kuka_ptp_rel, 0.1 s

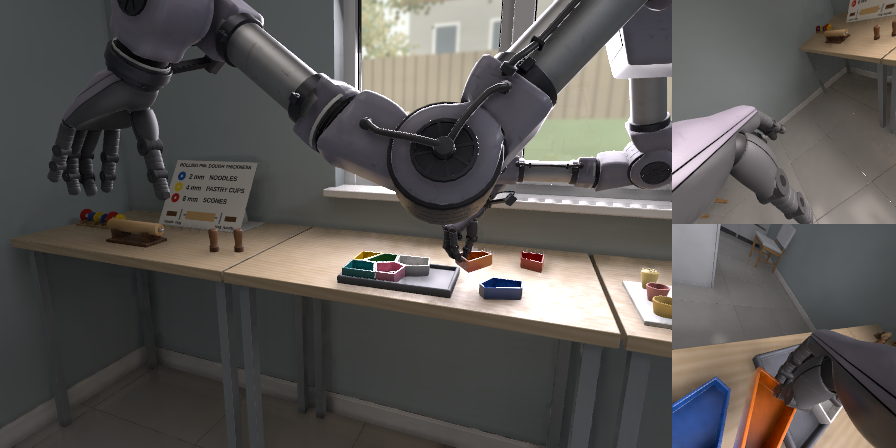R joints -20 25 112 44 -63 -38, 335 -316 88, -6 -4 -100, 74 67 -7, 0, tips 15 40 124, 21 54 125, 5 53 125, -12 42 56, -28 39 51. L joints 30 27 97 27 -89 3, 593 425 352, 0 0 -100, -100 0 0, 96, tips 15 12 123, 26 -105 124, 5 -106 125, -16 -106 122, -40 -102 103. Torso joints 677. Base. Camera 119 773 429, 46 -86 -23, -88 -47 -1

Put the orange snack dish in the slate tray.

R: PTP_REL {A1 2.19, A2 -0.80, A3 -1.41, A4 1.15, A5 -2.56, A6 -4.02}
